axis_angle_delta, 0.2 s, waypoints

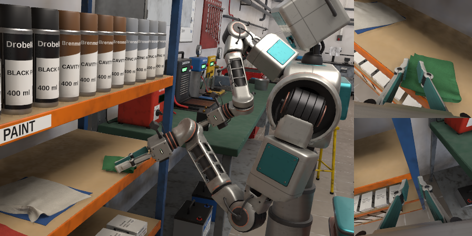R 483 -111 996, 81 -7 -59, -9 -100 0, 26. L 612 277 941, 77 39 -50, 47 -88 4, 24. Camera 71 1442 1424, 28 -93 -23, -95 -31 9

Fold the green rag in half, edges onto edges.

right position: 0.1 0.1 0.0; rotation: -0.59 0.30 0.75 0.4
left position: 0.4 -0.7 -0.3; rotation: 0.00 1.00 -0.09 0.5; gripper: 0.7
